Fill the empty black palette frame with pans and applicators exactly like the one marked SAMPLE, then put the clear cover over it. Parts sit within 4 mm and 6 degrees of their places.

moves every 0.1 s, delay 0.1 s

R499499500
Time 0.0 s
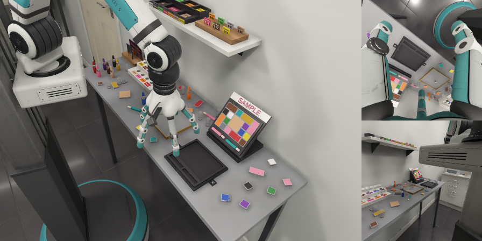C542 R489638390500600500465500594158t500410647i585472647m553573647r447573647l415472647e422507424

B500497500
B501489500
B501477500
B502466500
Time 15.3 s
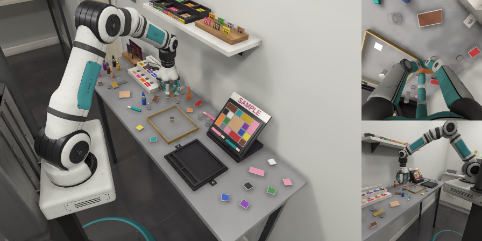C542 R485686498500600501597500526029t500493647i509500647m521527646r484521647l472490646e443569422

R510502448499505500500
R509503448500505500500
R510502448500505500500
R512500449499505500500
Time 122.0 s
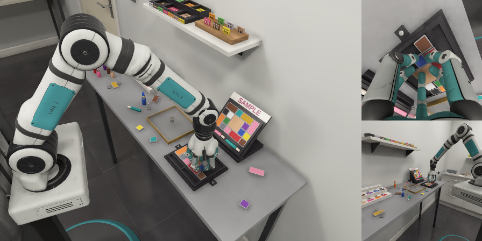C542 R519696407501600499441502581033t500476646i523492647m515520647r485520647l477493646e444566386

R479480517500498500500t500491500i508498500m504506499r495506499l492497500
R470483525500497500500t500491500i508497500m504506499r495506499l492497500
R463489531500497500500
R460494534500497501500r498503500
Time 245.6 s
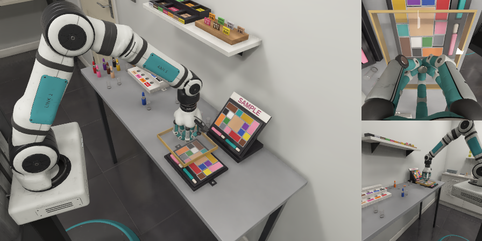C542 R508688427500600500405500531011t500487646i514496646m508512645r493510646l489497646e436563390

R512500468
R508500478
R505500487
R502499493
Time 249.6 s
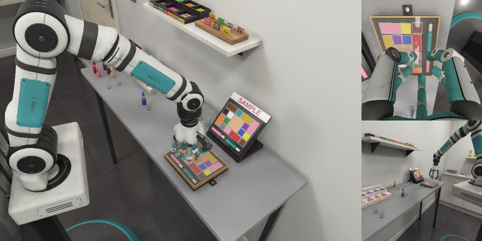C542 R503678403501600501405501530047t500468647i530490647m518525647r482525646l470490647e420555378

R474471474t500489500i512496500m507510500r493510500l488496500
R479478480t500489500i512496500m507510500r493510500l488496500
R485485486t500491500i510497500m506508500r494508500l490497500
R490490491
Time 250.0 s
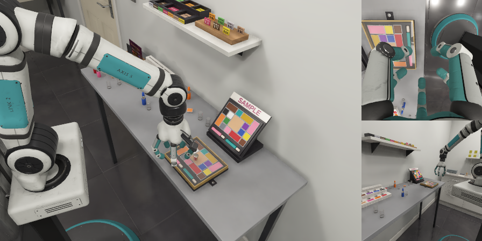C542 R493666393501600501405501530075t500454647i543486647m526537647r474537646l457486647e406552373

R495495495
Rl499500500
hold
hold
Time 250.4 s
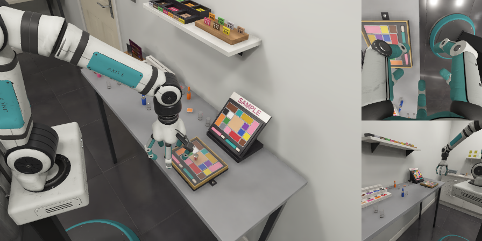C542 R491665391500600500405500530083t500450647i547485647m529540647r471540646l453485647e404552373

hold
hold
hold
hold
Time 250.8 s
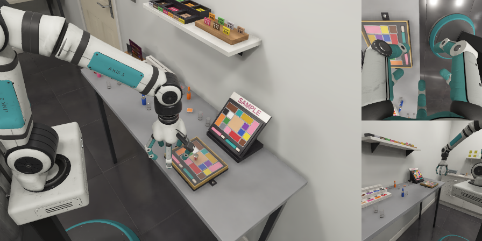C542 R491665391500600500405500530083t500450647i547485647m529540647r471540646l453485647e404552373

hold
hold
hold
hold
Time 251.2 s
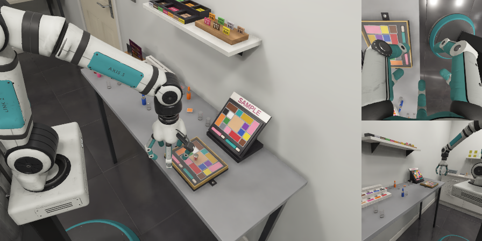C542 R491665391500600500405500530083t500450647i547485647m529540647r471540646l453485647e404552373

done
